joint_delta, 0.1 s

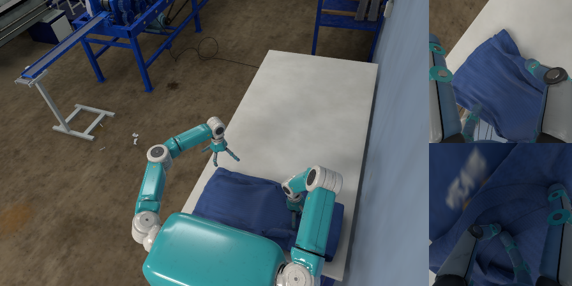R joints 115 27 -141 95 -58 40 151, 458 -205 74, 0 -20 -98, 2 98 -20, 3, tips 0 -8 123, 84 0 117, 0 8 122, -90 0 114. L joints 84 41 -71 64 -90 91 39, 581 217 197, 0 0 -100, 100 -2 0, 92, tips 0 53 124, 95 0 109, 0 -52 123, -95 0 109. Torso joints 466. Base. Camera -335 -261 1425, 59 32 -74, 37 -92 -11

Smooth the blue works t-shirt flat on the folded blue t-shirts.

R500518488511492492491501t500500500i500500500m500501501r497500498 L500499500499500500500499t500500500i502500499m500500500r498500498 B500500500
